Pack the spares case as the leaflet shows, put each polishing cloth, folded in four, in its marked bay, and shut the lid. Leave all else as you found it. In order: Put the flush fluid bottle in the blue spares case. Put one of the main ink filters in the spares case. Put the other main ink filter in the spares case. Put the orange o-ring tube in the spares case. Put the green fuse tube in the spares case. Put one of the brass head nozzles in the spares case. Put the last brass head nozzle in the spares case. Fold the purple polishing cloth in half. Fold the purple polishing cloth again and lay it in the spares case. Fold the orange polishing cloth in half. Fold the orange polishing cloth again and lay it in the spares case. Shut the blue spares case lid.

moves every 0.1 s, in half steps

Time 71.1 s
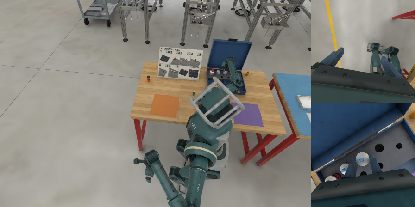C552 R677801594519590539589501455035e656753497 L488764333500600499533501594110e532723272

R500508500
R500510500
R500512500
R500514500
R500516500
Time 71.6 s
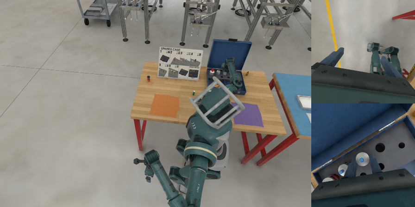C552 R677804594519590539589501455035e656754497 L488764333500600499533501594110e532723272

R500516500
R500516500
R500514500
R500508500
hold
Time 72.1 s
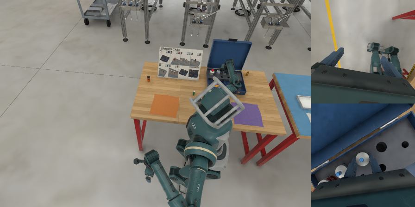C552 R677807594519590539589501455035e655755497 L488764334500600499533501594110e532723272

hold
R500500500500500500514
R500500500500500500507
hold
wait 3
R501486498
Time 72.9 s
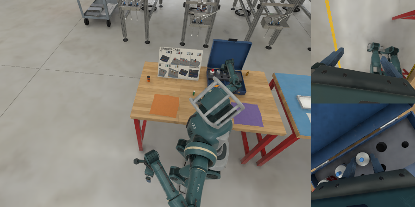C552 R677807594519590539589501455042e655755497 L488764333500600499533501594110e532723272

R499470496
R499452491
R496440488
R482432479500498500500
R463432468500494500505
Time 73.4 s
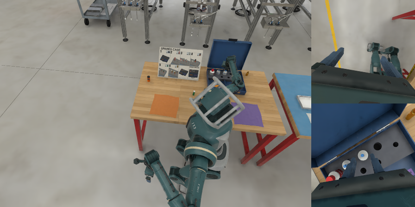C552 R676796592519590539589501455042e659751494 L488764334500600499533501594110e532723272

R441450456500490500500
R425472448500486500500
R419484446500484500500
R418488445500484500500
R415490446500484500500e512512466
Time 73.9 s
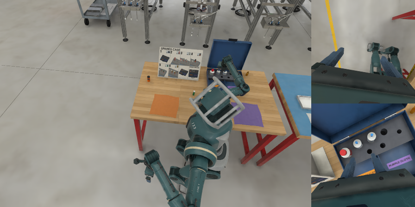C552 R656786578515589542594500466047e665750482 L488764333500600499533501594110e532723272

R415490446502484501500
R415490446501484503500
R415490446499484502500e503514484
R412492450500484500500e498518495
R410492453500484500504e497514503
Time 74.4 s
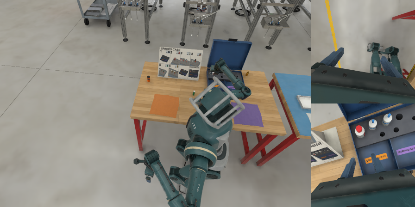C552 R633783564509589545598500480047e666753477 L488764333500600499533501594110e532723272

R408492461499484502500e495504515
R404494470499484502500e490500528
R400494482502482501497e485496541
R398496489502482501500e479494554
R397500497499482502500e471492564
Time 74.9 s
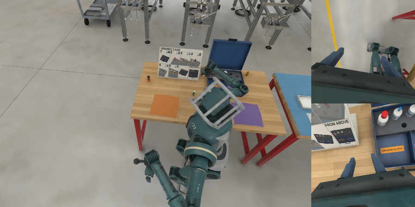C552 R608781556502588547600501495048e663753485 L488764334500600499533501594110e532723272

R399500504499482502500e463488568
R400500507502482501500e459486568
R400500507502482501500e455486567
R400500507502482501500e451486565
R400498507502482501500e446482563
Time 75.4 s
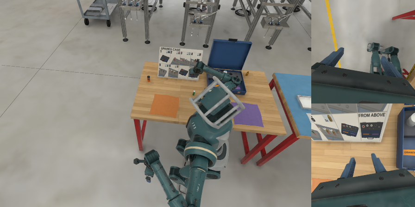C552 R580781558493588548599501512048e652749503 L488764333500600499533501594110e532723272

R401500505500482500500e442480562
R399500504501482503504e435482558
R399500504501482503500
R400496507502482501497
R401500505502482501500
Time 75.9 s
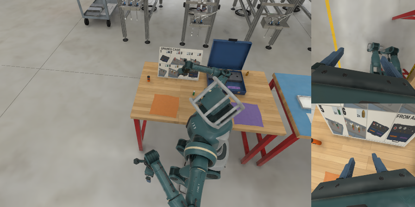C552 R556780559486587547597502526052e634744518 L488764333500600499533501594110e532723272

R399500504502482501500
R399498504502482501500
R400498507502482501500
R401498509501482503500
R402500512502482501500
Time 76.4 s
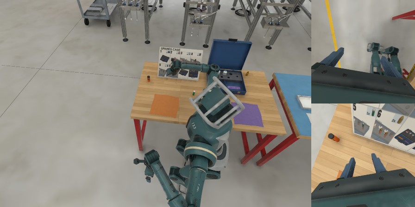C552 R526780561478587544590501543049e613739527 L488764334500600499533501594110e532723272

R401504516502482501500
R403508521502484501500e418484509
R405510528501486503500
R409510536501488503500
R412516543500488500500
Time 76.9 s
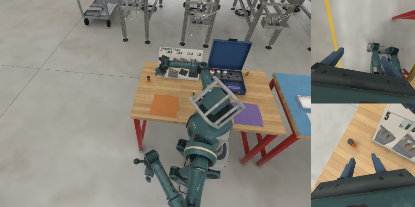C552 R500783567471586541583501555049e590736529 L489764333500600499533501594110e531723272

R416516546500488500500
R422516547502490501500e412500484
R430518541501492503500e418500479
R446528532501494503500
R464542523502494501500
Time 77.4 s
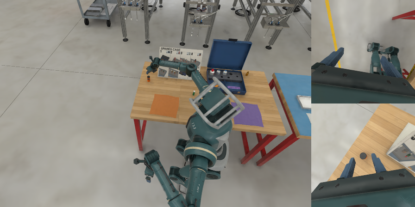C552 R481787576468586539579502562049e568737525 L488764333500600499533501594110e532724272

R482546515
R495542509
R499532502
R500522500
R502512501
